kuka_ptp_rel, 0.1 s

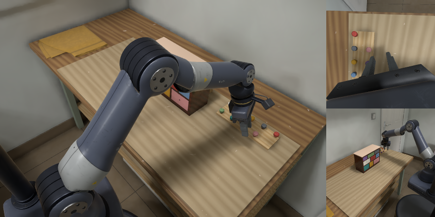R joints -2 47 63 -19 61 69, 650 -42 86, 17 -28 -94, -86 -52 0, 34. Torso joints 398. Base. Camera 116 -354 747, 37 59 -72, 85 -52 1

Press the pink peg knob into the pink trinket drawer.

PTP_REL {A1 0.12, A2 2.72, A3 -4.07, A4 0.00, A5 1.56, A6 0.64}
